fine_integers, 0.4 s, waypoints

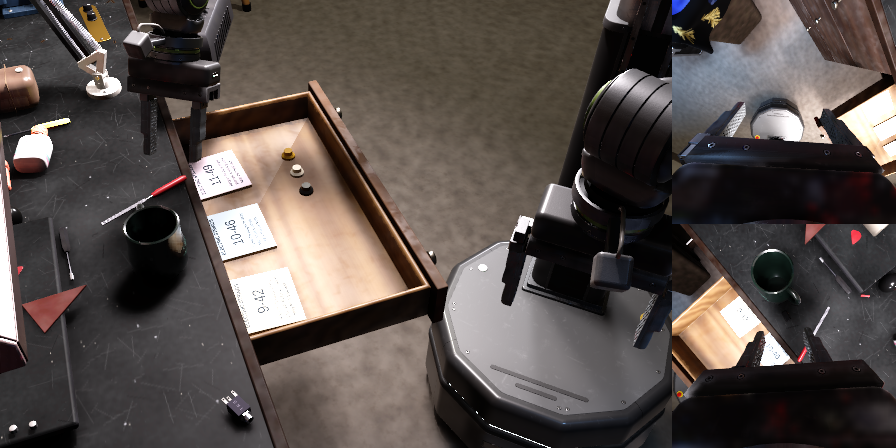R 465 -559 207, 41 8 -91, 18 -98 0, 55. L 600 -14 295, 0 0 -100, 0 -100 0, 110. Camera 1065 -46 807, -65 -29 -70, -41 91 0
46465,-55900,20677,-30156,-2667,-6669,5499,60004,-1353,29511,-31398,-12,31,11000

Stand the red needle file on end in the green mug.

45166,-56876,18964,-30454,-457,-8195,4899,60046,-1412,29491,-31407,-11,17,11000
